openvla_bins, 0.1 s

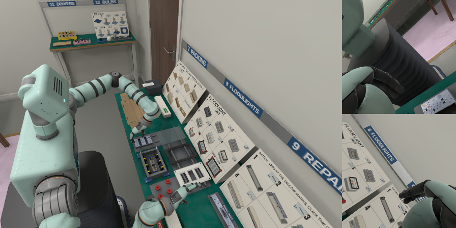R 87 325 762, 68 30 66, 55 -81 -19, 81, tips 13 -10 103, 18 89 104, 3 90 105. L -192 140 1083, -4 74 67, 82 -36 45, 47, tips 13 -9 104, 18 -69 105, 3 -69 105. Base. Camera 920, 4 -74 -67

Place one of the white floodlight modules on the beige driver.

128 128 128 128 128 128 255 128 128 128 128 128 128 128 128 128 124 126 134 127 138 138 123 128 129 128 128 129 128 128 130 128 128 128 128
